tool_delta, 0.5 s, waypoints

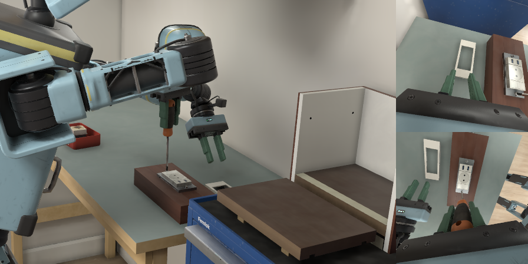R -50 523 1696, -1 100 1, -63 0 -78, 33. L 84 642 1762, 31 77 -56, -87 0 -49, 30. Base. Camera 728, 2 31 95, 100 -5 0

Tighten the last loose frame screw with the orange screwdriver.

R500499495500500459467 B500500500
